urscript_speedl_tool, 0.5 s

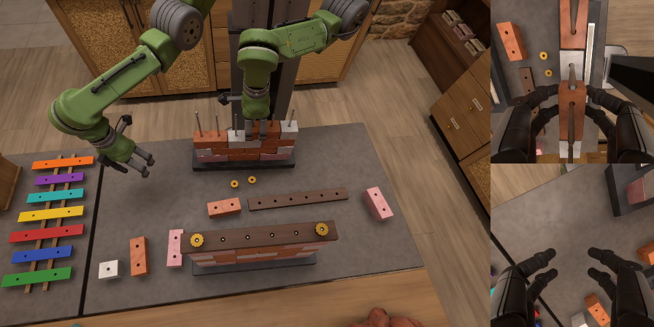R -300 674 352, 14 99 3, 95 -13 -28, 48, tips 18 -32 147, 18 32 146, -18 33 147, -18 -32 147. L 39 596 439, 2 100 1, -5 -1 100, 34, tips 18 25 146, 18 -25 146, -18 -25 146, -18 25 146. Base. Camera 782, 2 88 48, 100 -2 0

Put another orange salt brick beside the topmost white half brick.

speedl(in_tool([0.000, 0.000, 0.000, 0.00, 0.00, 0.00]), a=5) # right
rq_move(157) # right
set_thumb([0.000, 0.000, 0.000]) # right
set_index([0.000, 0.000, 0.000]) # right
set_middle([0.000, 0.000, 0.000]) # right
set_ring([0.000, 0.000, 0.000]) # right
speedl(in_tool([0.000, 0.000, 0.000, 0.01, 0.00, 0.00]), a=5) # left
rq_move(172) # left
set_thumb([0.000, 0.038, 0.009]) # left
set_index([0.000, -0.048, 0.015]) # left
set_middle([0.000, -0.050, 0.015]) # left
set_ring([0.000, 0.050, 0.015]) # left
set_base([0.000, 0.000, 0.000])
